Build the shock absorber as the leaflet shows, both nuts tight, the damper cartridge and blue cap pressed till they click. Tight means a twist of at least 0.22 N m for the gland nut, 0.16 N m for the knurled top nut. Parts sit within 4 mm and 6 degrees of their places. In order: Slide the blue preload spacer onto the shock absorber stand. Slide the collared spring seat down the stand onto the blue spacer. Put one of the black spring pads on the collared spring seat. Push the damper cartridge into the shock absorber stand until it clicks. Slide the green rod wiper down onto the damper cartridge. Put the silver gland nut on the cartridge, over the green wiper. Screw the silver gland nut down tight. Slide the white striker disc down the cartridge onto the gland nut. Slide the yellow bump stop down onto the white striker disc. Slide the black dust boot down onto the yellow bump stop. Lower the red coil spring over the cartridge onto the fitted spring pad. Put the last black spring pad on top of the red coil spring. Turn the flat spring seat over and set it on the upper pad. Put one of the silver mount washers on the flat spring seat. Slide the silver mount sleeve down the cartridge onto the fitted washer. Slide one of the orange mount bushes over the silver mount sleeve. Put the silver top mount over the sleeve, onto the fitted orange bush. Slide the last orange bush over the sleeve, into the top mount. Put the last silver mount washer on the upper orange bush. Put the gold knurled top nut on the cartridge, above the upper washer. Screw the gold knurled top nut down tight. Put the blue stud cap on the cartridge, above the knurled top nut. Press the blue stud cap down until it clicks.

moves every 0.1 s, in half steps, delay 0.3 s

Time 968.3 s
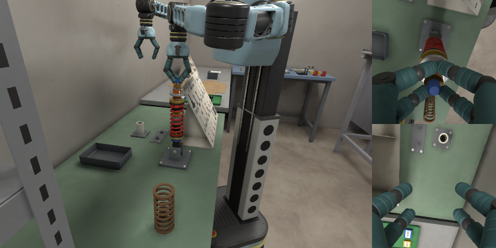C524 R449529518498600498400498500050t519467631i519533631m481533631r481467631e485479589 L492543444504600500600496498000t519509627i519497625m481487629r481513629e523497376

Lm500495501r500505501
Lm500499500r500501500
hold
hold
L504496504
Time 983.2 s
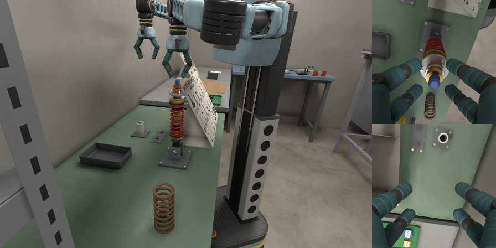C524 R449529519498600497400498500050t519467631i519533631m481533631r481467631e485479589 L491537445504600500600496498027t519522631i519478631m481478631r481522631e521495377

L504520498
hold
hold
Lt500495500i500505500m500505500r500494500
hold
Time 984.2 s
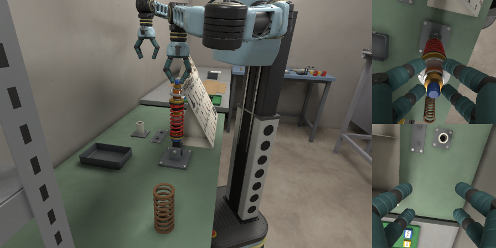C524 R449529519498600497400498500050t519467631i519533631m481533631r481467631e485479589 L492543445504600500600496498018t519517631i519483631m481482631r481517631e522497377

L504496498t500490496m500518492
L504494498t500496498i500507496m500516493r500483492
Lt500506503i500490504m500501500r500500501
Lm500501501
hold
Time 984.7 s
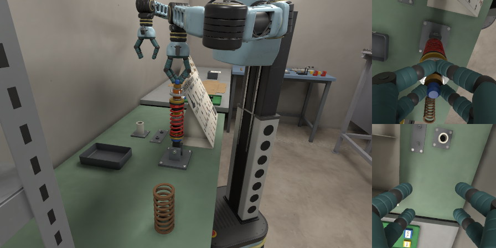C524 R449529519498600497400498500050t519467631i519533631m481533631r481467631e485479589 L492543445504600500600496498000t519508628i519496627m481485630r481514631e522497377

Li500496502m500503500
Lm500504499r500498499
L502498500
Lt500506500i500494500m500498499r500504499
Lt500513500i500488500m500491498r500512498
Lm500489498r500513498
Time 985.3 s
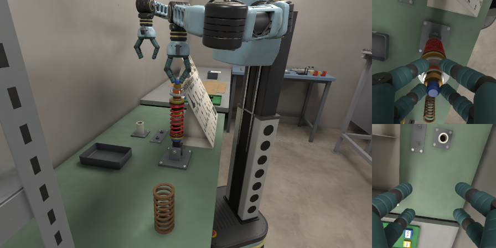C524 R449529519498600497400498500050t519467631i519533631m481533631r481467631e485479589 L492542445504600500600496498012t519513631i519486631m481484632r481515632e522497377

Lm500492500r500508500
Lt500502500r500502500
Lm500499501
L502496498
L502482500
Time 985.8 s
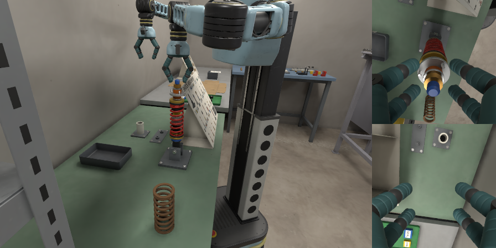C524 R449529519498600497400498500050t519467631i519533631m481533631r481467631e485479589 L492542445504600500600496498036t519526631i519474631m481474631r481527631e522497377

L502464500t500504500i500496500m500496500r500504501
L500446494
L498434482t500506500i500494500m500494500r500506500e504462494
Re498498498 L495428456t500505500i500494500m500495500r500505500e526442476
L491428430t500505500i500494500m500495500r500505500e544446463
L483436404t500506500i500493500m500494500r500506500e561456455
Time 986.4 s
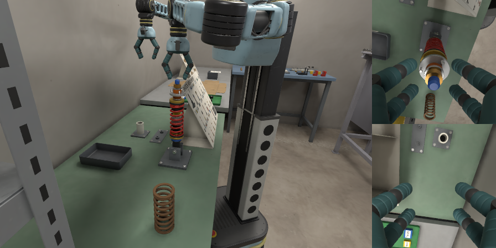C524 R449529519498600497400498500050t519467631i519533631m481533631r481467631e485479589 L491536445504600500600496498042t519529631i519471631m481471631r481529631e522494377

L479448386i500495500
L479464382
L481476386
L485488408
L491494434
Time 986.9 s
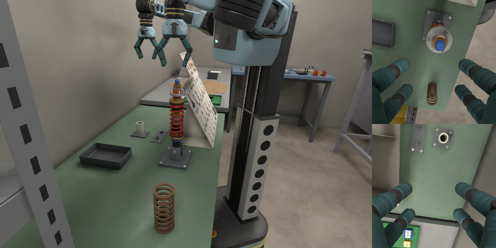C524 R449529519498600497400498500050t519467631i519533631m481533631r481467631e485479589 L488524429504600501600496498059t519537631i519463631m481463631r481537631e533486368

L496498462
hold
hold
L502500498
hold
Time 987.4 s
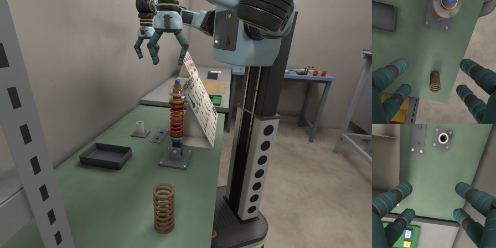C524 R449529518498600498400498500050t519467631i519533631m481533631r481467631e485479589 L485522414504600501600496498060t519538631i519462631m481463631r481537631e540487365

hold
hold
hold
hold
hold
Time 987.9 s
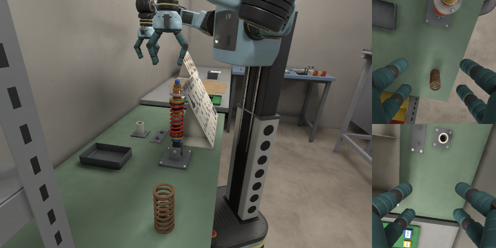C524 R449529518498600498400498500050t519467631i519533631m481533631r481467631e485479589 L485522414504600500600496498060t519538631i519462631m481463631r481537631e540487365

hold
hold
hold
hold
hold
